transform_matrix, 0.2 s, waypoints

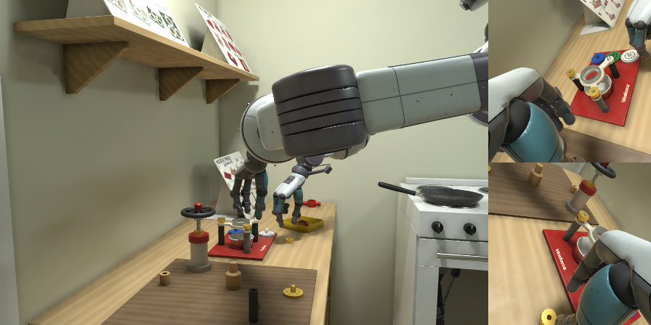R 654 -258 81, 1 0 -100, 58 81 0, 20, tips 22 30 153, 23 87 155, 8 54 93. L 676 48 189, 0 0 -100, -80 60 0, 49, tips 21 -23 153, 30 -93 155, 6 -93 154. Base. Camera 281 1089 457, 37 -92 -12, -93 -37 -1
right matrix: -0.812 0.583 0.005 0.654 0.583 0.812 0.000 -0.258 -0.004 0.003 -1.000 0.081; gripper: 0.020; thumb: 0.022 0.030 0.153; index: 0.023 0.087 0.155; middle: 0.008 0.054 0.093
left matrix: -0.602 -0.798 -0.003 0.676 -0.798 0.602 -0.004 0.048 0.005 0.000 -1.000 0.189; gripper: 0.049; thumb: 0.021 -0.023 0.153; index: 0.030 -0.093 0.155; middle: 0.006 -0.093 0.154
base: 0.000 0.000 0.000

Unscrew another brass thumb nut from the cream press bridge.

right matrix: -0.717 0.697 0.005 0.668 0.697 0.717 -0.001 -0.250 -0.004 0.003 -1.000 0.101; index: 0.022 0.087 0.155; middle: 0.008 0.055 0.092
left matrix: -0.602 -0.798 -0.003 0.677 -0.798 0.602 -0.004 0.048 0.005 0.000 -1.000 0.189; thumb: 0.022 -0.023 0.153; index: 0.030 -0.092 0.154; middle: 0.006 -0.092 0.154
